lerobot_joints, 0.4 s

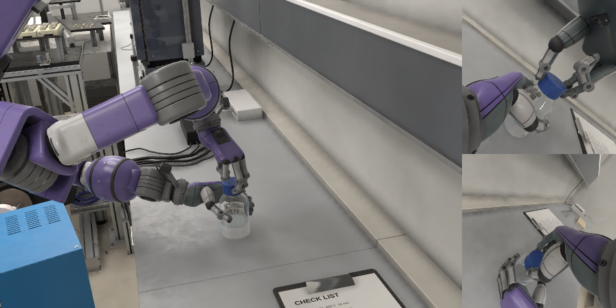R joints -20 124 33 108 90 -101 149, 416 -408 135, 0 0 -100, -37 -93 0, 38, tips 23 19 124, 23 73 125, 5 71 125, -10 43 56. L joints 77 -19 -85 65 5 -24 128, 413 -422 68, -21 -92 -34, -98 22 0, 57, tips 14 -12 124, 22 -83 125, 5 -85 125, -12 -90 121. Torso joints 457. Camera -460 -999 687, 76 51 -41, 53 -84 -6
{"right_j1.pos": -20.4, "right_j2.pos": 124.2, "right_j3.pos": 33.3, "right_j4.pos": 107.6, "right_j5.pos": 90.4, "right_j6.pos": -101.1, "right_j7.pos": 149.2, "right_grip.pos": 39, "right_thumb_x.pos": 23.5, "right_thumb_y.pos": 19.1, "right_thumb_z.pos": 124.4, "right_index_x.pos": 23.4, "right_index_y.pos": 72.6, "right_index_z.pos": 125.3, "right_middle_x.pos": 4.6, "right_middle_y.pos": 70.5, "right_middle_z.pos": 124.6, "right_ring_x.pos": -10.1, "right_ring_y.pos": 42.9, "right_ring_z.pos": 55.9, "left_j1.pos": 77.0, "left_j2.pos": -18.6, "left_j3.pos": -84.7, "left_j4.pos": 65.4, "left_j5.pos": 4.6, "left_j6.pos": -24.2, "left_j7.pos": 127.8, "left_grip.pos": 59, "left_thumb_x.pos": 14.5, "left_thumb_y.pos": -12.4, "left_thumb_z.pos": 123.7, "left_index_x.pos": 21.6, "left_index_y.pos": -83.3, "left_index_z.pos": 124.9, "left_middle_x.pos": 5.0, "left_middle_y.pos": -85.3, "left_middle_z.pos": 125.4, "left_ring_x.pos": -12.4, "left_ring_y.pos": -89.6, "left_ring_z.pos": 121.5, "t1.pos": 456.7}

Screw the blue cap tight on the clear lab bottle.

{"right_j1.pos": -17.9, "right_j2.pos": 124.6, "right_j3.pos": 31.3, "right_j4.pos": 106.9, "right_j5.pos": 91.0, "right_j6.pos": -100.8, "right_j7.pos": 147.5, "right_grip.pos": 23, "right_thumb_x.pos": 23.3, "right_thumb_y.pos": 59.3, "right_thumb_z.pos": 109.4, "right_index_x.pos": 21.7, "right_index_y.pos": 52.9, "right_index_z.pos": 119.3, "right_middle_x.pos": 4.8, "right_middle_y.pos": 57.4, "right_middle_z.pos": 119.9, "right_ring_x.pos": -10.1, "right_ring_y.pos": 43.0, "right_ring_z.pos": 55.8, "left_j1.pos": 77.2, "left_j2.pos": -16.6, "left_j3.pos": -84.4, "left_j4.pos": 68.6, "left_j5.pos": 4.7, "left_j6.pos": -25.7, "left_j7.pos": 127.9, "left_grip.pos": 97, "left_thumb_x.pos": 15.4, "left_thumb_y.pos": 7.1, "left_thumb_z.pos": 123.8, "left_index_x.pos": 20.7, "left_index_y.pos": -105.4, "left_index_z.pos": 124.0, "left_middle_x.pos": 3.9, "left_middle_y.pos": -105.4, "left_middle_z.pos": 124.5, "left_ring_x.pos": -12.5, "left_ring_y.pos": -107.4, "left_ring_z.pos": 121.6, "t1.pos": 456.2}
